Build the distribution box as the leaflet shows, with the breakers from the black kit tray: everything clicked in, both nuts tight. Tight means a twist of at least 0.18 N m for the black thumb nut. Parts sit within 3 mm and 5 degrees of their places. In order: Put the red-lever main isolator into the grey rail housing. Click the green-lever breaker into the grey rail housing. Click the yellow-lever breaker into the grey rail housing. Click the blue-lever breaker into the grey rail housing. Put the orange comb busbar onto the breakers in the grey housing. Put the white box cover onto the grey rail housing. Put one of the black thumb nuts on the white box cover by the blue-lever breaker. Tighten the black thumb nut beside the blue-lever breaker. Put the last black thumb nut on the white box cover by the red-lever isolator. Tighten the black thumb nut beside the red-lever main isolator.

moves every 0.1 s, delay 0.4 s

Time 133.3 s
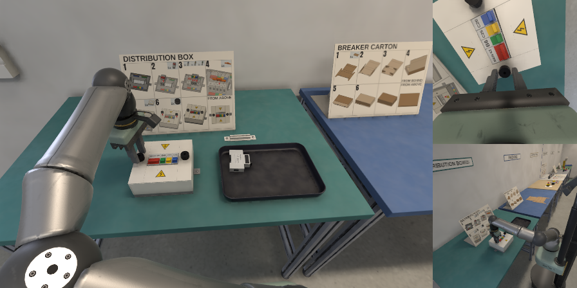C544 R443619357500600500491500400032e454574268

R500499500500446500500e512485501
R500499500500446500500
R500500500500445500500
R500500500500445501500
R500500500500446500500
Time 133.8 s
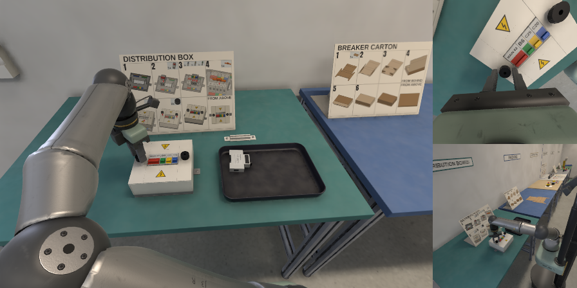C544 R443620357500600499575499434032e460564269

R500500500500446500500
R500500500500446500500e514486505
R501499500500445501500
R500500500500445501500
R500500501500446500500
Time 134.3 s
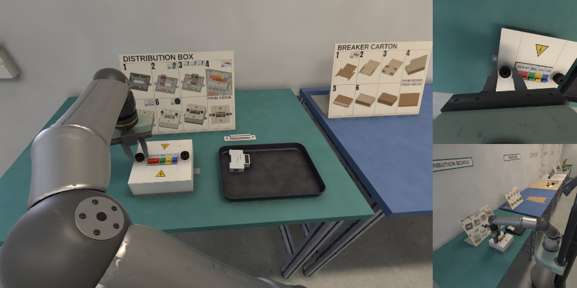C544 R442619357501600500591500542032e468555271

R499500500500445500500
R500499500500448500500e513492507
R501499500500465500500
R499500499500482500483
R500500500500492500500
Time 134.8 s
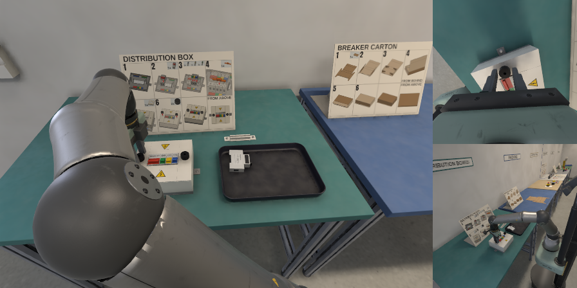C544 R443620357500600500509500600032e477547275

R500500500499501500500
R500500500500523500500
R500501500500544500500
R500501500500553500500
R500501500500555500490e482513491
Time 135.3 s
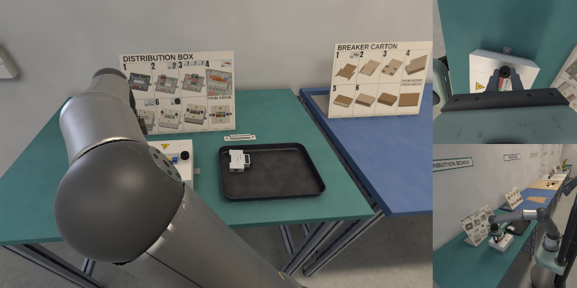C544 R443619357500600500463500593023e481544277

R500501500500555500500
R500501499500554499500
R500501499500555499500
R500501499500555500500
R500501499500555500500
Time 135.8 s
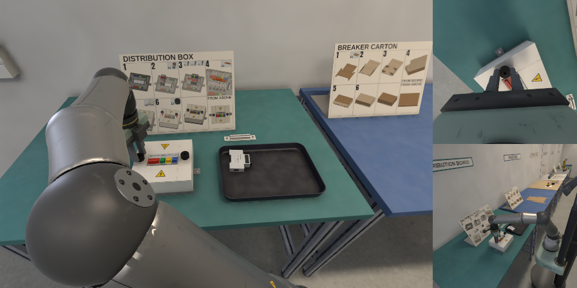C544 R443619357500600500537500593023e475549274

R500501499500554499500e482519494
R500501499500554499500
R499501499500555499500
R499501499500555499500
R499501499500554500500
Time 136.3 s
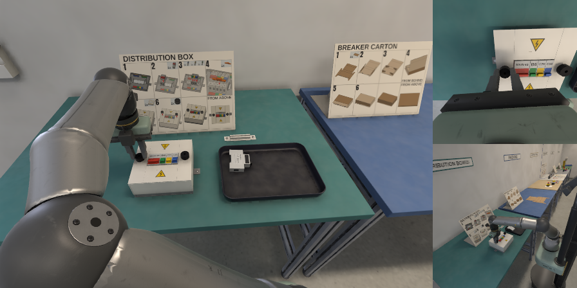C544 R443619357500600500599500514023e467556270

R499500499500554500500e486520499
R499500499500555500500
R499500499500555500500
R499500500500554500500
R499501500500554500500
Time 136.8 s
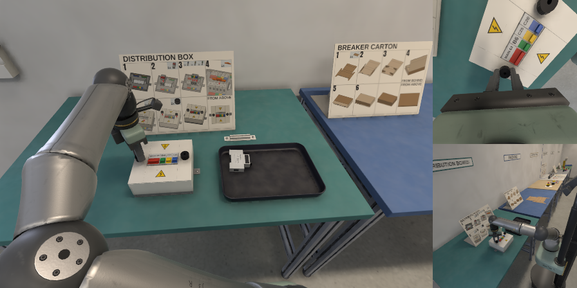C544 R443619357500600500553500415023e459566268

R499501500500555500500
R499500500500555500500e491519503
R499500500500551500500
R499500500500531500500
hold
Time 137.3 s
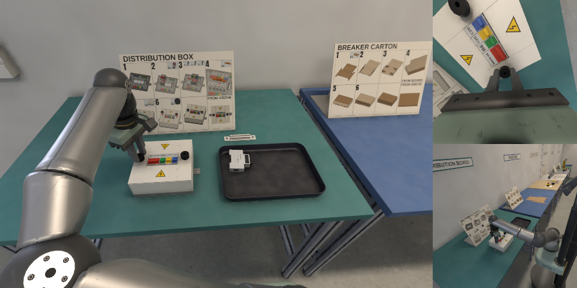C544 R443619357500600500453500411023e453576268

R499500500500501500500
hold
R499500500500500500510
R499500500500499500509
R499500500500494500500
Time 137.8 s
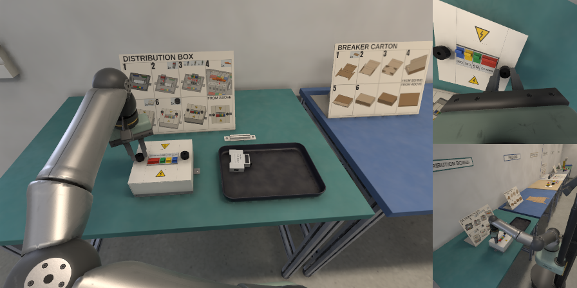C544 R443619357500600500412500453023e450582269

R500500501500475500500
R500500501500455500500
R501500500500447500500
R500500500500445500500e507486498
R500500500500445500500
R500500500500446500500
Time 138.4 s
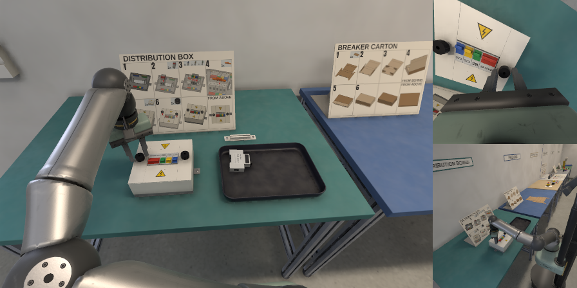C544 R442619357500600500421500439032e450580269

R501500500500446500500
R500500500500445500500
R500500500500445500500e511484500
R500499500500446500500
R500500500500445500500
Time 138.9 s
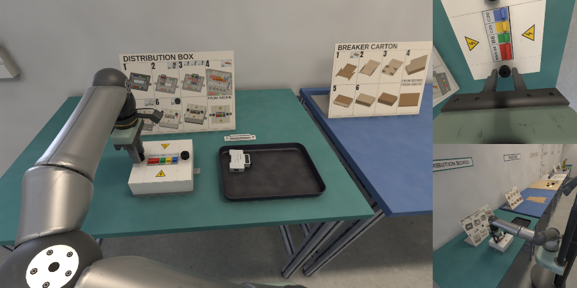C544 R442619357500600500502500400032e455571268

R500500500500445501500
R500500500500446500500
R500499500500446500500e513485503
R500500500500445500500
R500500500500445500500
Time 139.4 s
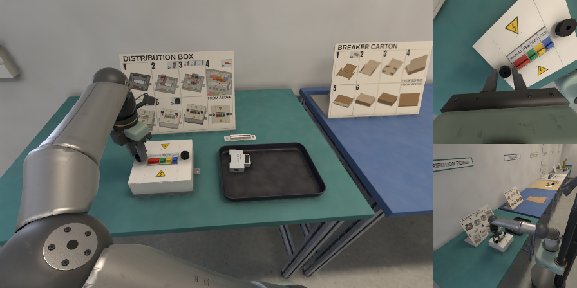C544 R443619357501600500592499461032e462562269

R500500500500446501500
R500500500500446501500
R500499500500445500500
R500499500500445500500e513490507
R500500500500446500500
